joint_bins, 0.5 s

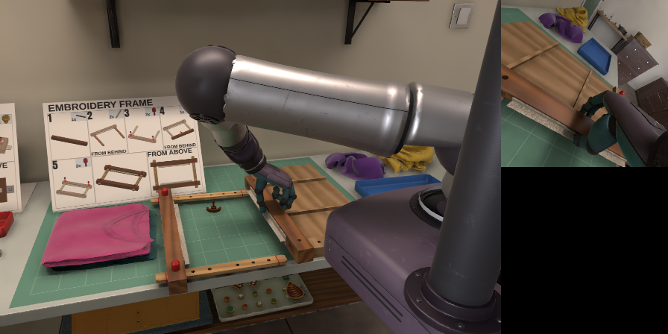R joints -58 82 -60 87 36 57 97, 526 59 52, 0 0 -100, -12 -99 0, 35, tips 13 19 125, 24 68 125, 6 69 125, -10 43 56, -22 42 51. Torso joints 769. Base. Camera -244 441 538, 85 -35 -40, -37 -93 2

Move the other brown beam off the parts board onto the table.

129 131 130 126 129 126 129 52 129 128 128 128 128 128 128 128 128 128 128 128 128 128 128 128 128 128 128
